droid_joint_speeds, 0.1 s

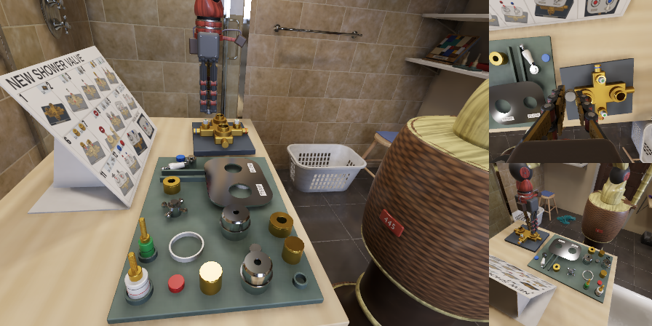R joints 35 28 26 78 0 48 -29, 564 -372 155, 0 0 -100, -11 -99 0, 20. Torso joints 255. Camera 631 310 372, -23 -83 -51, -97 22 8

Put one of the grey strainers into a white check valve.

[0.23, 0.30, -0.12, -0.33, 0.04, 0.18, -0.56, 0.88, 0.000]
